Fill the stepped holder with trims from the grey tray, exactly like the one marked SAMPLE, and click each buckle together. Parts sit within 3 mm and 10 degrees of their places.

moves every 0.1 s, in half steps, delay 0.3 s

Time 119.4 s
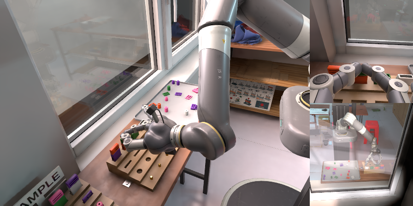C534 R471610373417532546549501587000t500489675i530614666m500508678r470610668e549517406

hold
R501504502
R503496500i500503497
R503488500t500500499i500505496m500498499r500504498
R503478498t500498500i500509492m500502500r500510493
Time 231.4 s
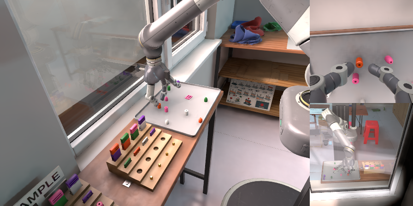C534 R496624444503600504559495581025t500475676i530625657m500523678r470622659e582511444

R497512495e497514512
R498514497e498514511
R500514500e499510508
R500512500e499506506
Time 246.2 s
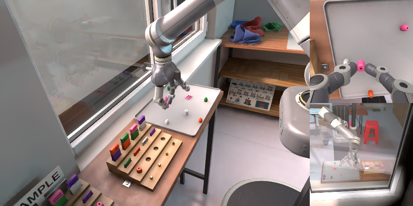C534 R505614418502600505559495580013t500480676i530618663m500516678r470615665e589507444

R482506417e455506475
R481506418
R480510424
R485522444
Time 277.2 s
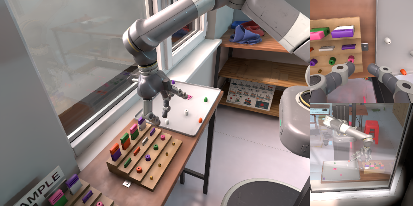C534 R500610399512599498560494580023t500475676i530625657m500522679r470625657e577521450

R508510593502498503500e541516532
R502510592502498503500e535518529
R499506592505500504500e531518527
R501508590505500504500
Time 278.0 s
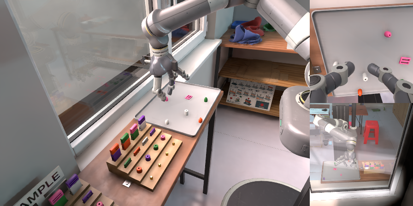C534 R505613440506600503559494580024t500475676i530625657m500522679r470625657e595528464

R498542541502500503500e506534518
R498540518e501526512
R501530504e497516507
R502516499e498508504
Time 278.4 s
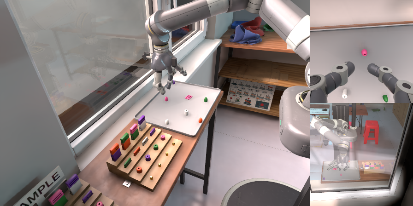C534 R504620457503600504559495581024t500475676i530625657m500522679r470625657e598535468

hold
hold
R500500500
R500502500
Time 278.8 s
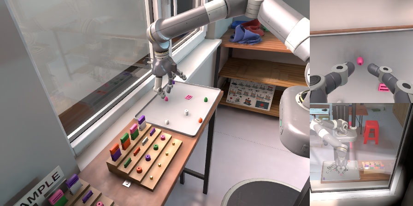C534 R504624458503600505559495581024t500475676i530625657m500522679r470625657e598537469

R502506499
R503510498
R502514499
R500518500
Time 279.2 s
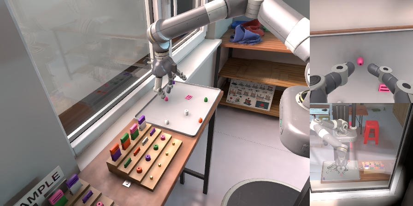C534 R504624458503600505559495580024t500475676i530625657m500522679r470625657e598538470

R500518500
R500516500
R500512500
R500510500
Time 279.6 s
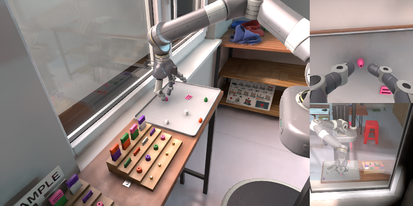C534 R505628458503600505559495580024t500475676i530625657m500522679r470625657e598539470

hold
R500502500
Rt500505500m500495500
Rm500494500
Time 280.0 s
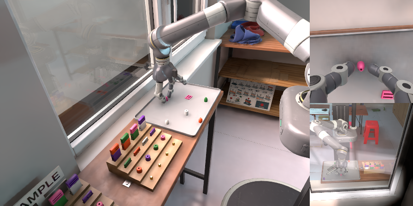C534 R505630458503600505559495580023t500476676i530625657m500522679r470625657e598540470

Rt500505500m500494500
Rt500505500m500494500
Rt500505500m500494500
Rt500505500m500497499
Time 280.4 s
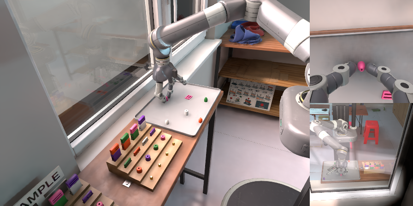C534 R505630458502600505559495580014t500479676i530625657m500517679r470625657e598540470

Rt500501499i500498502m500496498r500498502
Ri500496503r500496503
Ri500495504
Ri500496503r500497502
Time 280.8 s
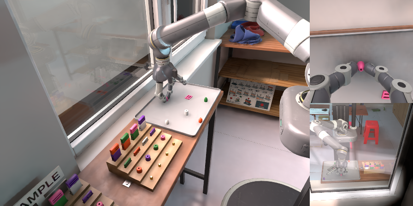C534 R505630458502600505559495580010t500482676i530624657m500515679r470625657e598540470

Ri500497502m500497499r500497503
hold
hold
R500500500i500499501r500500499
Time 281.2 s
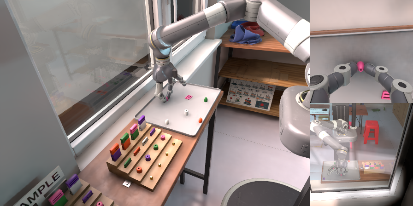C534 R505630458503600505559495580011t500481676i530619661m500515678r470621660e598540471

R500496500
R500494500
R499492498r500499501
hold
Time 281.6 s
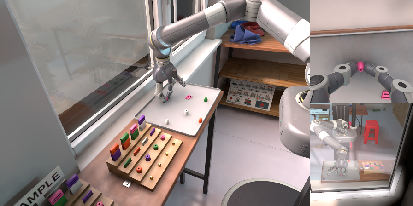C534 R505630458503600505559495580011t500481676i530617663m500515678r470618662e598540470

hold
hold
R500488500
R500474500e503492498
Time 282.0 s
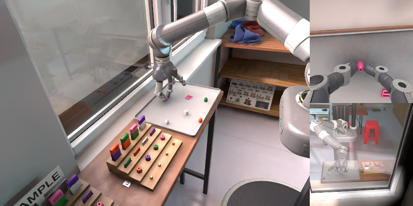C534 R505629457503600505559495580011t500481676i530617663m500515678r470618663e598539470

R500464490
R503462476
R505468449
R510478424
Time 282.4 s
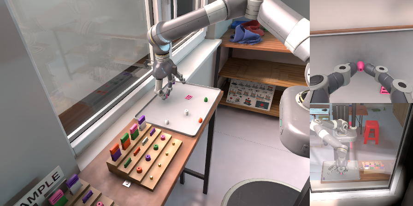C534 R505623456502600505559495580011t500481676i530617663m500515678r470617663e599537469

R511486413e488474484
R510490411e486480483
R510490414e483476480
R509490417e479476478
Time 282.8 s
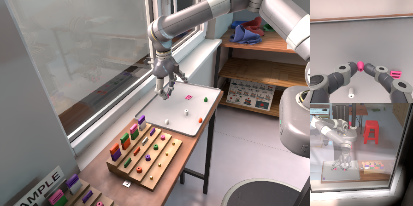C534 R507618439502600505559494580011t500481676i530617663m500515678r470617663e597530466

R509488417e476476477
R508490415e475476476
R509490413e472478471
R507494411
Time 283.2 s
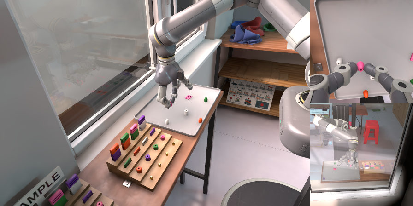C534 R508616423503600505559494580011t500481676i530617663m500515678r470617663e593524461

R497498414
R487502416
R477504416e443502465
R471504418e439508463
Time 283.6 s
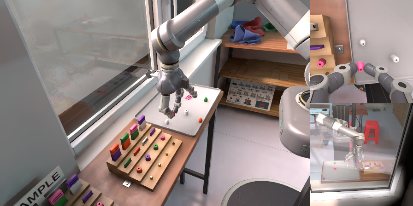C534 R509615403503600505559494580011t500481676i530617663m500515678r470617663e585519453

R470504421e440506457
R470504421497500500500e443506455
R470504421e445506454
R469500419e447508450
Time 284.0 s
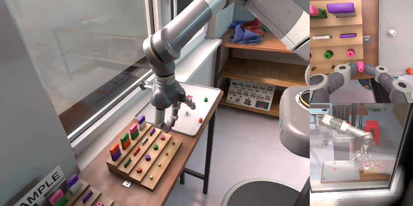C534 R503616385503600505559494580011t500481676i530617663m500515678r470617663e572519444

R469500419e449510446
R469500419e452510443
R468502422e452512441
R468504424e455516444
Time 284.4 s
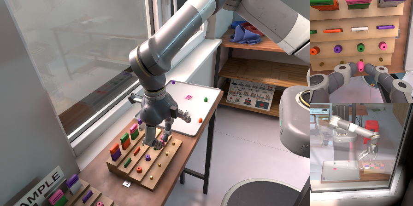C534 R496617367504600504559494580011t500481676i530617663m500515678r470617663e559521432

R476518443e462520458
R486532463e474522474
R494532485e484520492
R499524496
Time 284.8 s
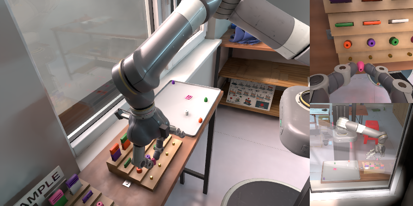C534 R489619351504600504559494580011t500481676i530617663m500515678r470617663e549525420

R501512502
hold
hold
hold
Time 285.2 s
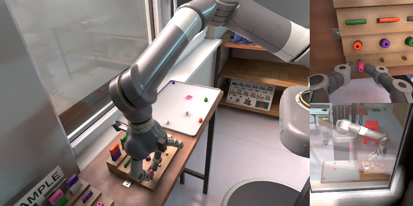C534 R488624349503600504559495580011t500481676i530617663m500515678r470617663e547528419

R499500498
R498502497
R498504497
R499504498
R500504500
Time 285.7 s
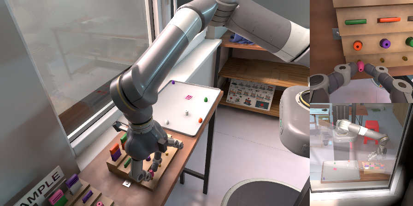C534 R488624348503600504559495580011t500481676i530617663m500515678r470617663e547528419

R500506500
R500506500
R500504500
R500504500
